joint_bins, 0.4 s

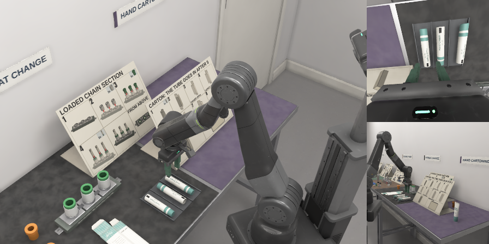R joints 48 33 102 0 45 11, 290 -349 91, 0 1 -100, 86 51 0, 41. Torso joints 501. Base. Camera 669 663 1307, -28 -69 -67, -93 37 2

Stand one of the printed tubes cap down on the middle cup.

130 134 132 128 118 126 96 128 128 128 128
